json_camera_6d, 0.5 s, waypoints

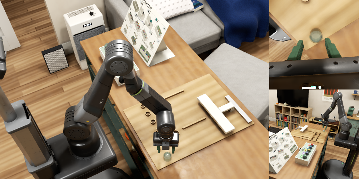R 147 285 1535, 8 65 75, 99 1 -12, 54. Base. Camera 1432, -8 -66 -75
{"arm": {"position": [0.147, 0.285, 1.535], "rotation": [0.086, -0.758, 0.646, 0.993, 0.013, -0.117], "gripper": 0.054}, "base": [0.000, 0.000, 0.000]}

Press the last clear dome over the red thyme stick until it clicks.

{"arm": {"position": [0.151, 0.291, 1.536], "rotation": [0.087, -0.754, 0.651, 0.993, 0.011, -0.120], "gripper": 0.054}, "base": [0.000, 0.000, 0.000]}
